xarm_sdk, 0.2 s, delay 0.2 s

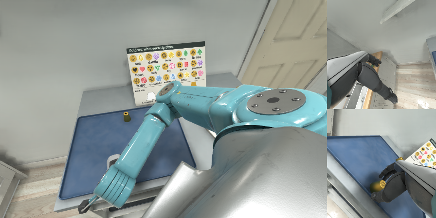R 349 -123 856, 0 -1 -100, 86 -52 0, 50, tips 15 14 124, 21 79 125, 4 79 125. L 520 226 1426, 0 0 -100, -100 0 0, 96, tips 15 12 123, 21 -106 124, 4 -106 125. Base. Head -52 46. Camera 104 -63 1404, 43 -55 -72, -79 -62 0
right.set_servo_cartesian([349.5, -122.8, 856.0, 179.9, 0.4, 58.8])
right.set_gripper_position(445)
right.move_thumb(15.1, 14.0, 124.2)
right.move_index(21.3, 79.4, 125.1)
right.move_middle(3.6, 79.1, 125.2)
left.set_servo_cartesian([520.5, 225.8, 1426.4, 179.8, 0.0, -90.0])
left.set_gripper_position(850)
left.move_thumb(15.2, 12.0, 123.1)
left.move_index(21.2, -105.7, 124.2)
left.move_middle(4.1, -106.2, 125.3)
base.move(0.0, 0.0, 0.0)
head.move(-52.0, 46.0)

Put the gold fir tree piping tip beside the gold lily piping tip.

right.set_servo_cartesian([349.4, -122.9, 856.1, 179.9, 0.3, 58.8])
right.set_gripper_position(327)
right.move_thumb(15.2, 21.9, 124.2)
right.move_index(21.2, 73.2, 125.1)
right.move_middle(4.3, 71.7, 125.2)
